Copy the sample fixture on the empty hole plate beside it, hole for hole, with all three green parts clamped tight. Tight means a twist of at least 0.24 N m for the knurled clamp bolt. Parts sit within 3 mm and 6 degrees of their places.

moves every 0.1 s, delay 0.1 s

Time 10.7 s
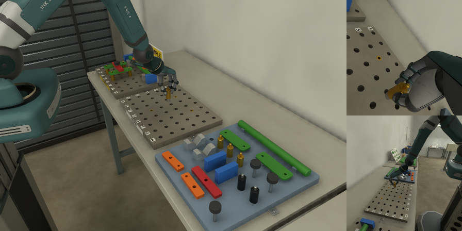C533 R485639514500600500571500570013t515534623i524562625m505561624e437508462

R472505537501491500500
R478510528501494500500
R485516519500496500500
R491518511500497500500
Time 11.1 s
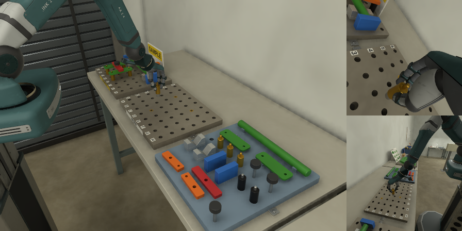C533 R474642529501600499561500579013t515534623i524562625m505561624e432512470

R496517505
R498510502
hold
hold
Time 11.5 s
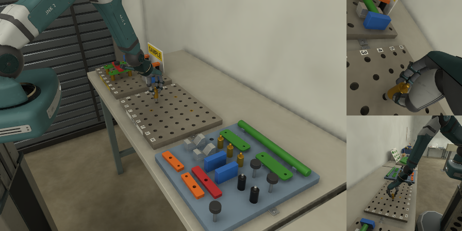C533 R471648532501600499559500581013t515534623i524562625m505561624e433518474

hold
R500501498502501499500
R500503497503501498500
R500506498503501499500
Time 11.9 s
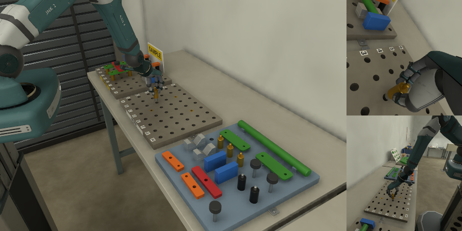C533 R471649532501600501560498580013t515534623i524562625m505561624e433518474

R500508499
R500509500
R500510500
R500510500
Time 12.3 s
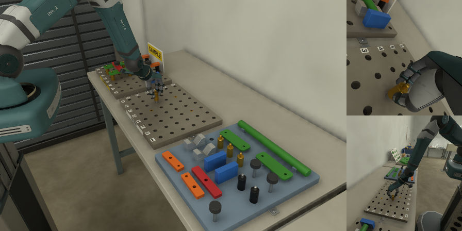C533 R471653532502600503560497580013t515534623i524562625m505561624e434521475

R500509500t501519493i498488496
R500506499
hold
hold
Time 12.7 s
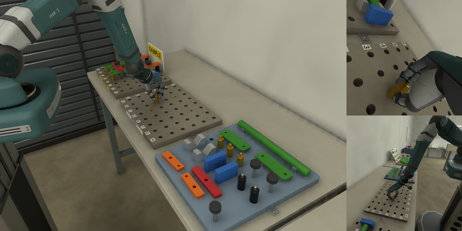C533 R471655532502600503560496580013t515534623i524562625m505561624e434523476

hold
Rt501510497i499494498m500495498
Rt499500500i500499500m500499500
Rt500498500i500502500m500502500
Rt500496500i500504500m500504500
Rt500492500i500507500m500508500
Rt501492500i500508500m501509500
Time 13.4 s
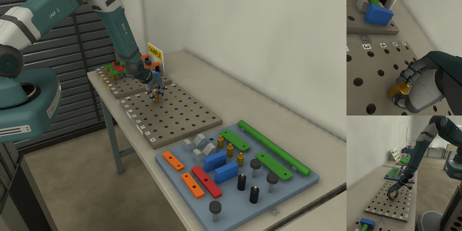C533 R471656531502600503560497580020t514530623i524566625m505564624e434524476

R500499500i500504500m501505500
Rt501497501m501501501
R500492500t500499501i500499500
R500480500
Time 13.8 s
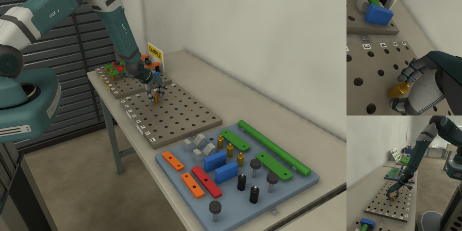C533 R471655531502600503560497580033t515523624i524571625m506571625e434523476

R500471499500500500500
R502468497
R506472492500501500500
R510479486500503500500
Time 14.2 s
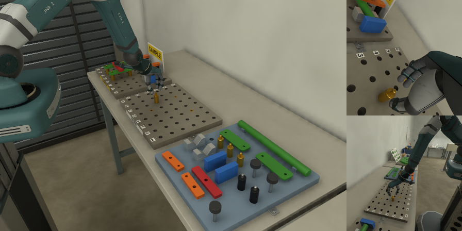C533 R472644531503600503560496580033t515523625i524571625m506570626e432515472

R516488478500505501500
R522494469499508501500
R527498462499509501500
R531500458500510500500
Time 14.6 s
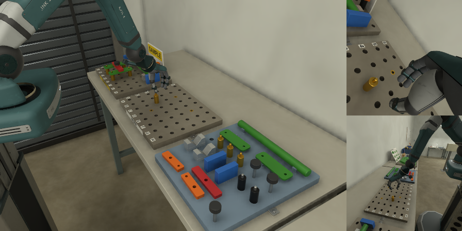C533 R481639518502600502569497573033t515523625i524571625m506570626e435509464

R533500456500511500500
R533500454499511500500
R533500454499511500500
R533499454499511500500
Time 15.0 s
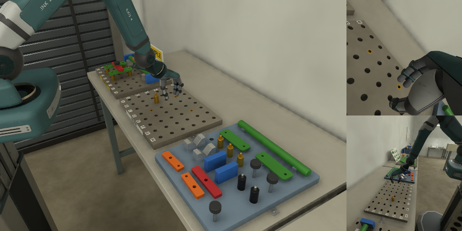C533 R492639503502600502578497563033t515523625i524571625m506570626e440508458

R533499454499512501500
R533499453500512501500
R533500453500511500500
R533500454499511500500
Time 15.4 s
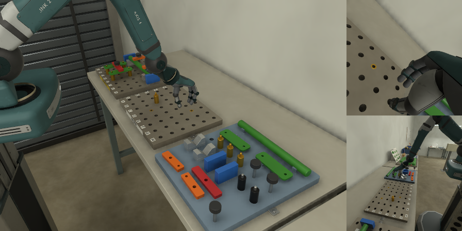C533 R506639484501600501588499548033t515523625i524571625m506570626e447508449

R533500454499511500500
R532499453500511500500
R532499454500510500500
R531499454499510500500
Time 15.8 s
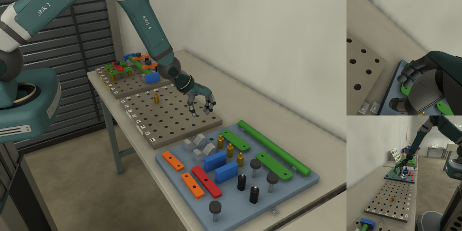C533 R519639466501600501594499534033t515523625i524571625m506570626e452509439

R529501457499509500500
R525503463500508500500
R519508472500506500500
R513514480500504500500
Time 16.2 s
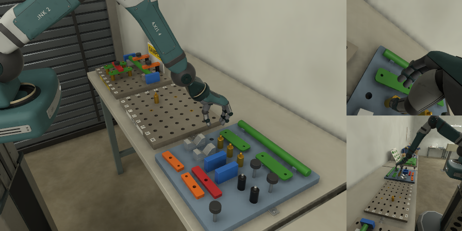C533 R531640449500600500598500521033t515523625i524571625m506570626e458513429

R507523488
R504530494500501500500
R502531498
R500525499
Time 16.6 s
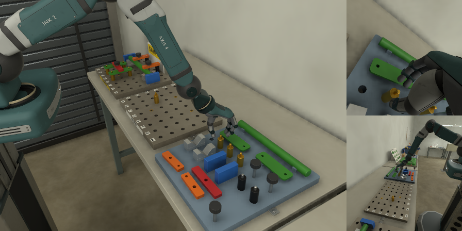C533 R533650446499600500598501519033t515523625i524571625m506570626e462520428

R500515499
R500506499
hold
R500500500
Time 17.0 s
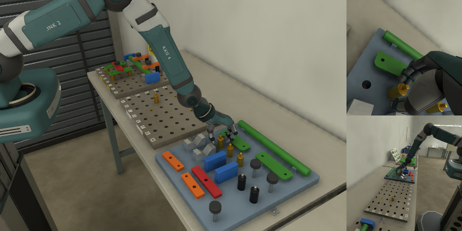C533 R534656446500600500598500519033t515523625i524571625m506570626e465525429

hold
Rt500511500i500489500m500494500
R499500500
Rt500506500i500495500m500494500
Rt500500499i500499500m500494500
Rt501505498i499496499m500498499
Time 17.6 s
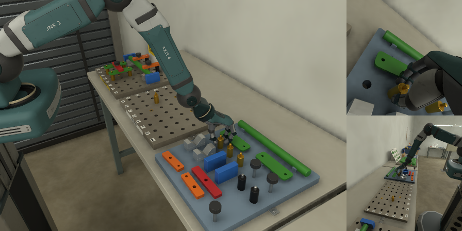C533 R533656446500600500598500519018t515531625i524563626m506565626e465525429

Rt501515496i498492498m500495497
Rt502518494i498491497m500494496
hold
R500498500t502516495i499490497
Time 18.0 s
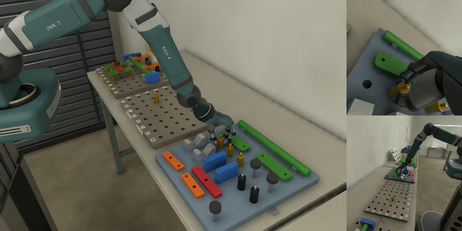C533 R533656446500600500598500519014t515533624i524562625m507562625e465525429

R500496500t502515496m499494498
R500494500
R500493500i498491497
R500492500t502513495m500495498
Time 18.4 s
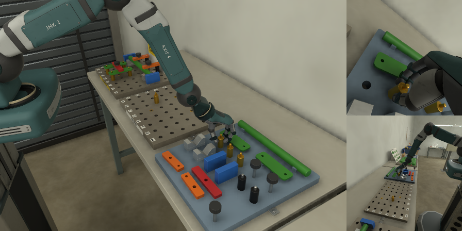C533 R533654446500600500598500519014t515533624i525562626m506562624e464524429

R500490500t502513496m500496498
R500486500
R500480500t502515495i498490497m500495498
R498474501t502516495
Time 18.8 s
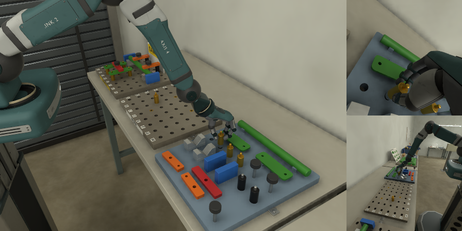C533 R533649446500600500598500519014t515533624i524562625m506562624e462519428

R495469504500499500500
R491470509500497500500
R484477515500496500500
R477486521500495500500
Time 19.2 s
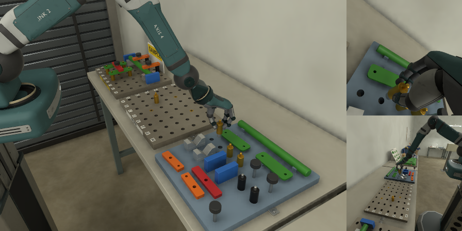C533 R531639448500600500598500521014t515533624i524562626m506562624e457512429

R470494528500493501500
R464499533500491501500
R460501537500491500500t502514495
R458502538500490500500
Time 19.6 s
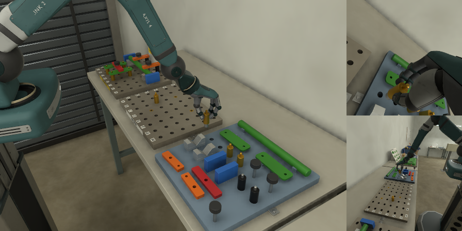C533 R520635458500600500595500530014t515533624i524562626m506562624e452506434

R458502539500489501500
R458503539500489501500
R459503539500489500500
R458503539500488500500t502516495i498489496
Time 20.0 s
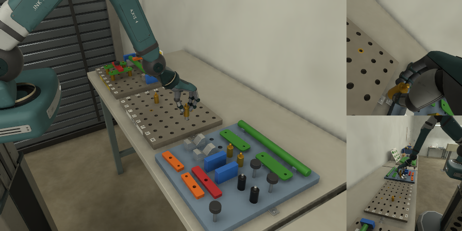C533 R502636473500600499590500544014t515533624i524562626m506562624e446503442

R458502540500488501500
R458502540500488501500
R457503539500487500500
R457503539500487500500
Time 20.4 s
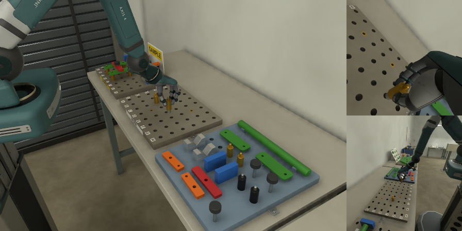C533 R483638491500600499579501561014t514533624i524562625m506562624e438502454

R457503539500487500500
R457503540500487501500
R457502540500487501500
R460502537501488500500
